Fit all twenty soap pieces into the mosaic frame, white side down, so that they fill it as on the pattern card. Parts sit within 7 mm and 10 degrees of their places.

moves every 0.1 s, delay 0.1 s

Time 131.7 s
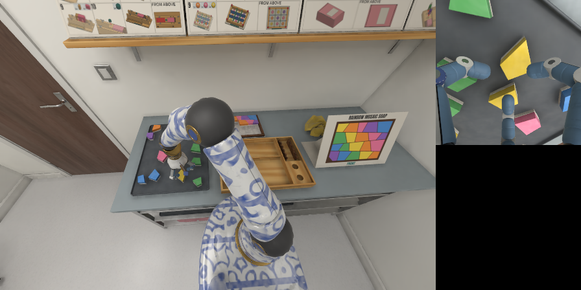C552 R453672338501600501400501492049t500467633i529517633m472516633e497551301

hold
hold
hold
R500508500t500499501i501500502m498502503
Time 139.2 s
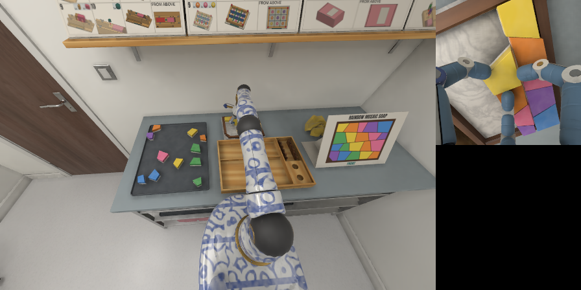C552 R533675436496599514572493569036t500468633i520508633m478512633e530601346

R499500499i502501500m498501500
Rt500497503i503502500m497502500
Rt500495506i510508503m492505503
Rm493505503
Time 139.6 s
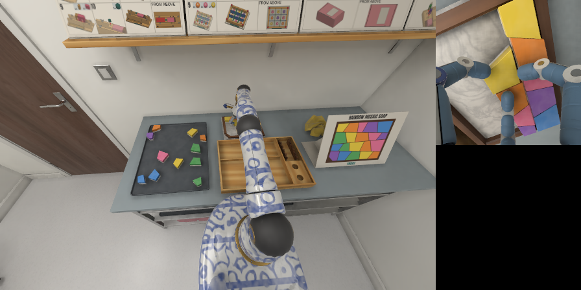C552 R533675435496599514572493569039t500467634i522509633m477512633e530600346

Rt500499501i506507503
Rt500502496
Rt500502497m497502502
hold
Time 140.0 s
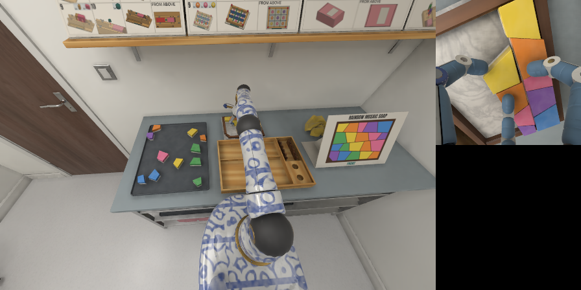C552 R532675435496599514572493569052t500464637i530517636m472516635e530600346

Rm497502502
R500497500
R500489500m496502501
R496485497500502500500m498501500
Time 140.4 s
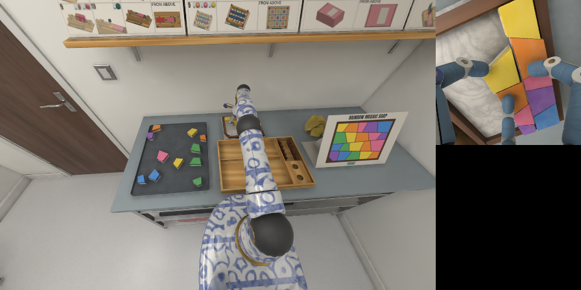C552 R532674435496599514572493569053t500465636i530517636m470517636e530600346

R489487490499507501500m500500499
R478491482498513501500m502499499
R467493474497519502500e465467484
R459496466496524502500
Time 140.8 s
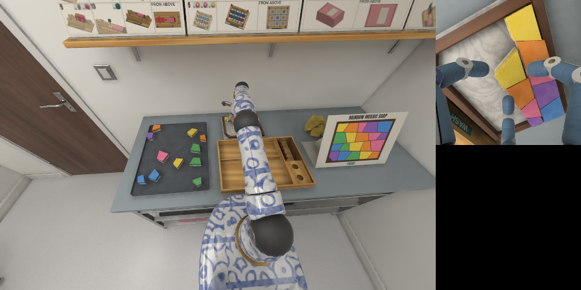C552 R528669431496599513579495561054t500465636i530517636m469518636e525591343

R454498461496528502500
R452500459496529502500
R451500459496529502500
R451500459495530501500
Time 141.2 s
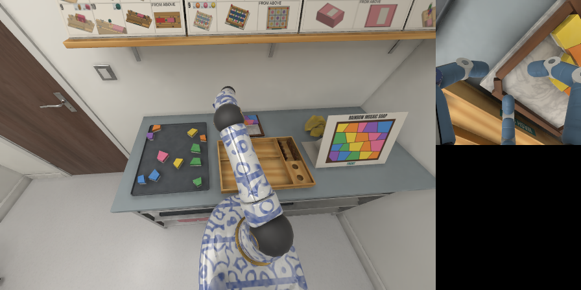C552 R509669415497599510596500527053t500465636i530517636m470517636e507578333

R451501460495530501500
R450503461496530501500
R450505460496529500500
R454506461496528500500
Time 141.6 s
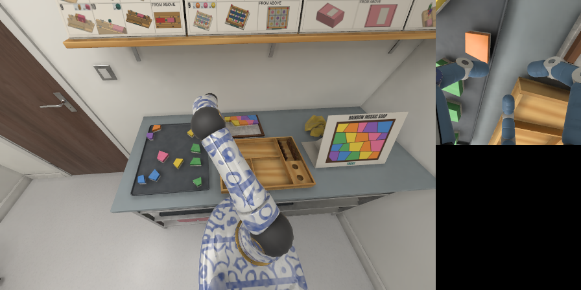C552 R487669398498600505598503482053t500465636i530517636m470517636e492572321

R460507466497525500500
R468508473497520500500
R478507481498514500500
R486505488499509500500e488506491
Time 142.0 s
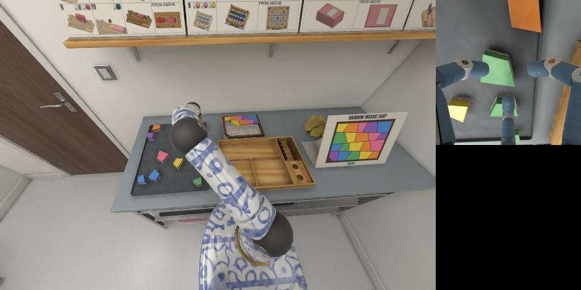C552 R470672383500600502585501447053t500465636i530517636m470517636e481572311

R494502495499504500500e494504496
hold
hold
R500500500
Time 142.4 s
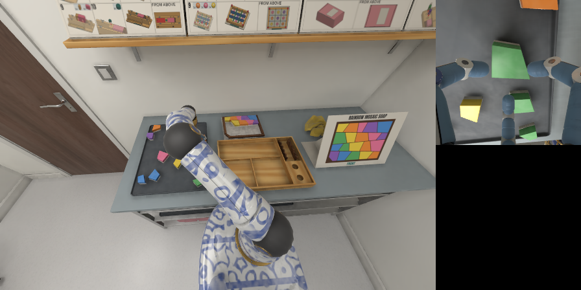C552 R466674380500600500580500440053t500465636i530517636m470517636e479574308

R500503500t500497504i504503505m496502505
R500510500t500497505m496502506
R501515500
R501516501
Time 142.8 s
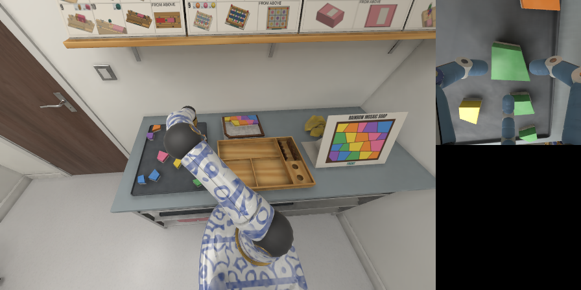C552 R466676380500600500581500441060t500463639i533520640m467519640e478575309

R500512501
R500506500
Rt500499500
Rt500498501
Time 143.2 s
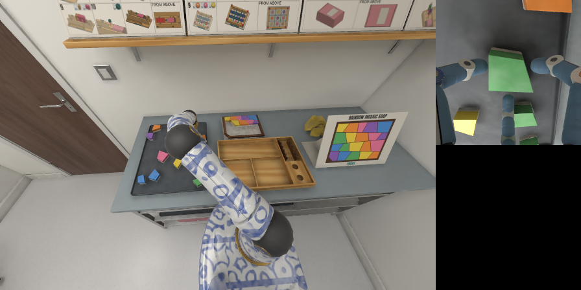C552 R466681380500600500581500441062t500462641i534520641m466520642e478577310

hold
Rt500503497i496497494m504498494
Rt500510491i491494491m509495491
Rt500511491i490494492m510494492
Ri494497498m509495496
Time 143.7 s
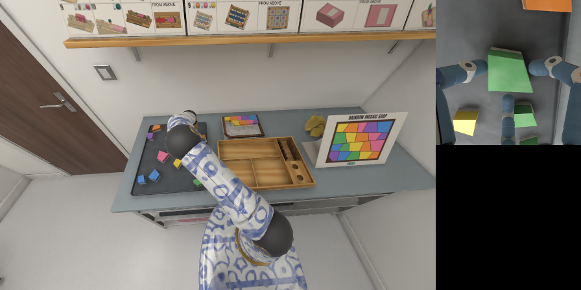C552 R466681380500600500581500441053t500465638i530517636m470517637e478577310

Rt500499503i503500502m508495499
Rt500494506i501498500m505497500
Rt500498504i496496497m502499498
Rt500504500i491494495m505497495
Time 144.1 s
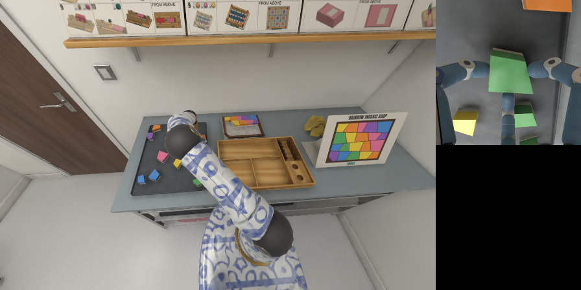C552 R466681380500600500581500441046t500465638i530517636m479512634e478577310

Rt500508497i489494494m507496494
Ri491495496
Rt500510493i489493494m510495496
Rt500510492
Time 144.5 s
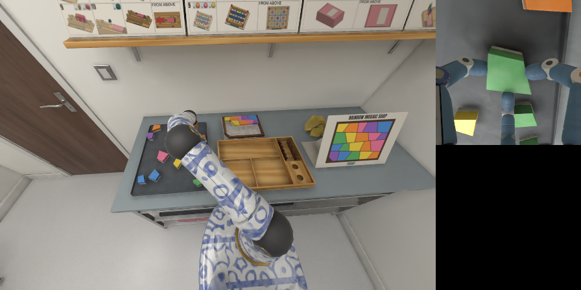C552 R466681380500600500581500441043t500465639i526516633m480511631e478577310

hold
Rt500509495
hold
R500497500
